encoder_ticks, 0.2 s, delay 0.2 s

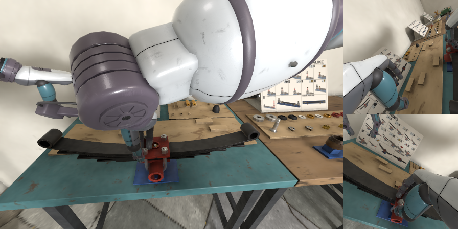R joints 155 25 -98 134 78 -91 116, 541 56 119, 0 0 -100, 99 -13 0, 23, tips 22 35 153, 34 78 154, 9 77 152. L joints -23 105 70 110 116 -46 -20, 718 299 169, 17 -20 -97, -63 73 -26, 57, tips 21 -19 153, 30 -97 155, 6 -96 155. Torso joints 269. Base. Head -4 31. Camera 271 -5 390, 85 -6 -52, -7 -100 0
3812,2328,936,3569,2936,1011,3367,23,22,35,153,34,78,154,9,77,152,1790,3248,2847,3304,3372,1522,1824,57,21,-19,153,30,-97,155,6,-96,155,269,0,0,2048,2003,2401

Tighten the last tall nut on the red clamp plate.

3813,2330,936,3568,2936,1009,3363,25,22,36,153,34,79,154,9,81,154,1790,3248,2847,3304,3373,1522,1823,57,21,-19,153,30,-97,155,6,-96,155,269,0,0,2047,2003,2401
